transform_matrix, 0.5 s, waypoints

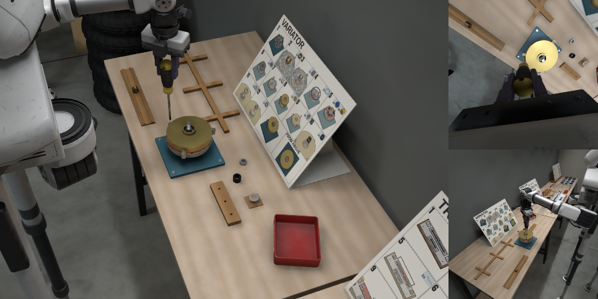R 537 277 1093, 0 0 -100, 76 -65 0, 31. Base. Camera 248 -831 1982, 26 64 -72, 93 -36 3
matrix: 0.654 0.757 -0.002 0.537 0.757 -0.654 0.003 0.277 0.001 -0.003 -1.000 1.093; gripper: 0.031
base: 0.000 0.000 0.000

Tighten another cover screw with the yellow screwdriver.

matrix: -0.442 0.897 0.000 0.533 0.897 0.442 -0.003 0.276 -0.002 -0.001 -1.000 1.093; gripper: 0.000
